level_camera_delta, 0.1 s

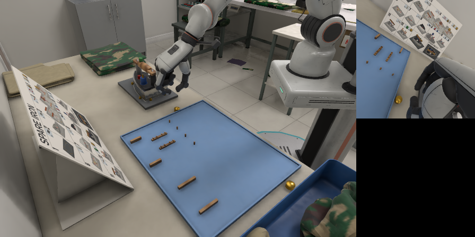R -28 474 773, 0 100 1, -90 1 -44, 7, tips 24 46 155, 25 87 157, 9 62 105, -14 57 93, -31 55 84. Base. Camera 551, -1 61 79, 100 2 0

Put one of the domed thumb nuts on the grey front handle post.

R508534489498488500499t500500500i499499500m500500500r500500500l500500499 B500500500
